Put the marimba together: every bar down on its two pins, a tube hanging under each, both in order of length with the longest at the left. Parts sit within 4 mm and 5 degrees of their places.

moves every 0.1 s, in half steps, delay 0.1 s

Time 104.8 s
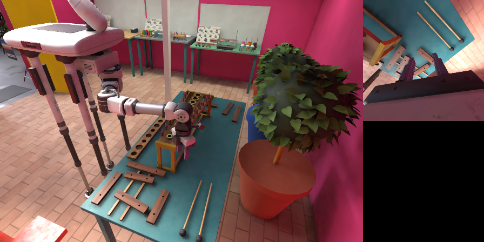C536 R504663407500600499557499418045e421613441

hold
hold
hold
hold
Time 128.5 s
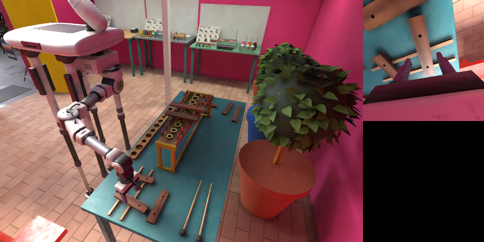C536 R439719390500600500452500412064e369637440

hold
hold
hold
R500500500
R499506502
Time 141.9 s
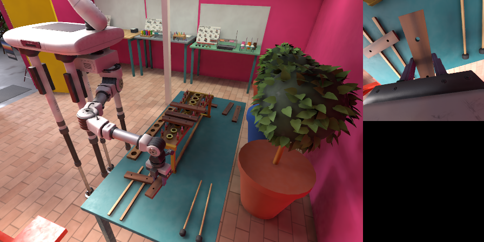C536 R476698400501600499587499450041e394632436

R517400578501544502500
R518410590502552499500
R522424604502560499500
R522438612502568499500
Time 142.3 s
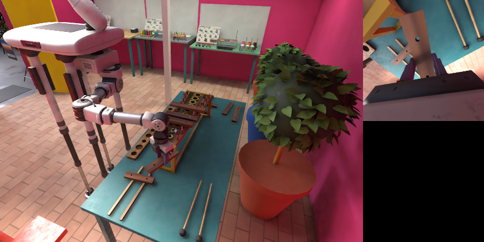C536 R480678416500600499568499427041e393620436

R523454618502574499500
R524466620502576499500
R527476623502576499500
R528482625502574499500
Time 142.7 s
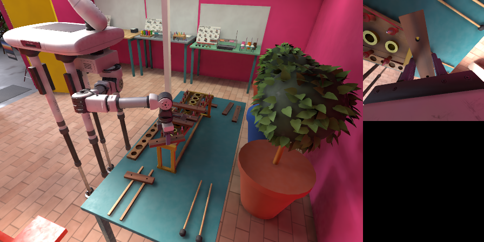C536 R484667439500600499524499403041e395611438

R525484624500564500500
R523486616500554500500
R519490594502540499500
R514496569502526499500
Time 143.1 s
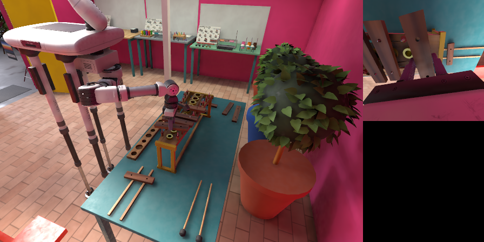C536 R490664464500600498477498403041e404603440

R507508542502514499500
R504516522
R502514508500502500500
hold
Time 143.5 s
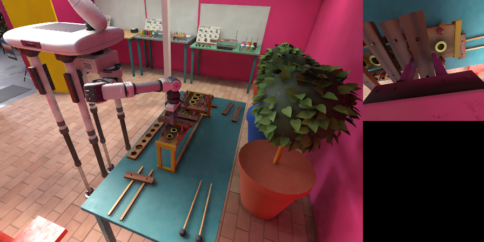C536 R491665474500600499465499406041e409602441

hold
hold
R498506499
R498510501502500501500
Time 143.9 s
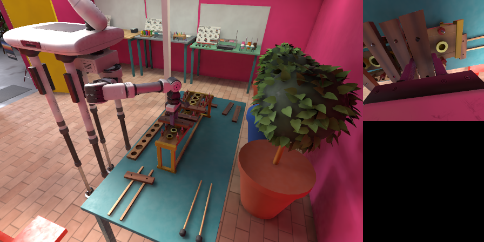C536 R492666475500600499465499406041e409602441

R498514501
R500512500
R500514500
R500514500
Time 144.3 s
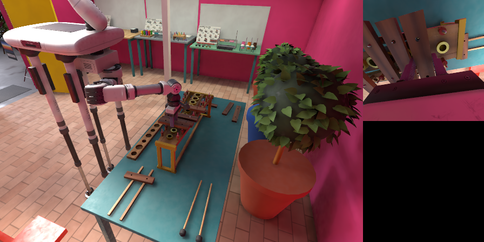C536 R491669474499600500465500407041e409603440

R500516500
R500520500
R500522500
R500520500
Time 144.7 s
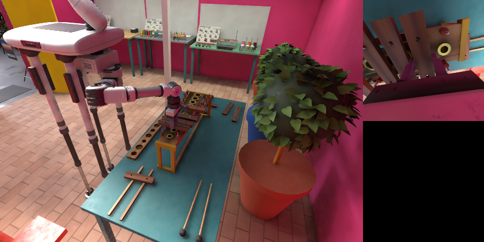C536 R491673475499600500465500406041e410605440

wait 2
R500500500
hold
R500500500500500500515
R500500500500500500508
hold
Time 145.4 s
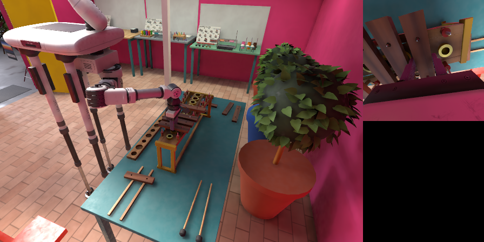C536 R491675475500600500465500406041e410606440

hold
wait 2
R500498500
R500486500
R498470499
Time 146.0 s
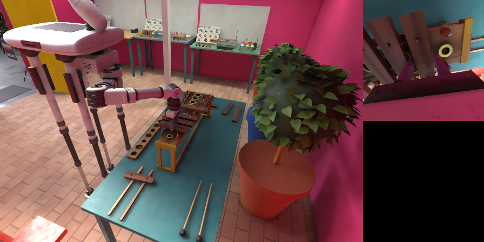C536 R491675475500600500465500406049e410606440

R494464493
R486466487500500500515
R469476471
R451486455500498500500
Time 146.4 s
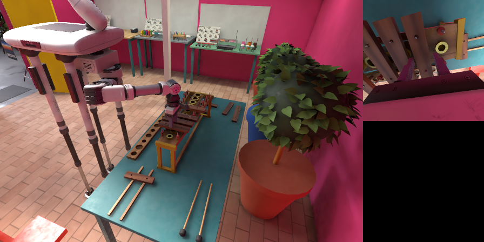C536 R490668473500600500465500406049e408603440

R431490438500496500500
R418492425500496500500
R411502416500496500500
R409518417498494501500
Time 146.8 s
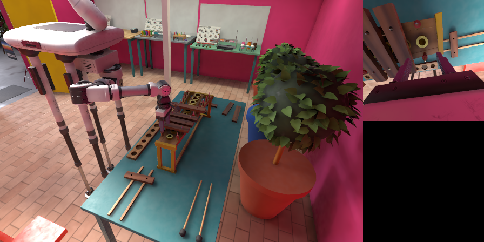C536 R477666461500600500466500406064e390603440

R415540422498494501500
R421560428
R431580436501496502500
R439592442
